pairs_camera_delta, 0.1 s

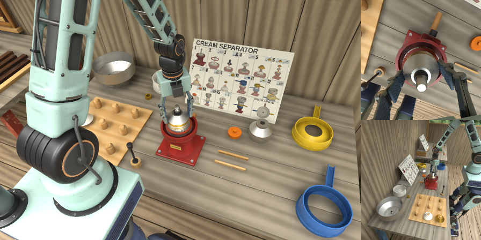R -10 -19 886, 7 68 73, 96 -26 15, 79. Base. Camera 815, -7 -68 -73

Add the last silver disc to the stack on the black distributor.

position x=+0 y=+2 z=+2 rotation rx=+0.1 ry=+0.0 rz=+0.0 grip=-8 | base forward=+0 left=+0 turn_left=+0.0
